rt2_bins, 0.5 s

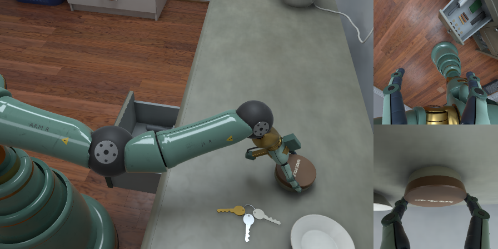R 542 -535 449, 47 -43 -77, 67 74 -1, 74, tips 0 -43 97, 0 42 97. L 278 172 651, 0 0 -100, 0 -100 0, 83, tips 0 50 96, 0 -49 97. Camera 153 -690 978, 39 54 -75, 82 -57 2

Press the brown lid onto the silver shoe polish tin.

0 129 128 127 135 135 128 73 128 128 128 128 128 128 128 128 128 128 128 128 0 128 128 128 128 128 128
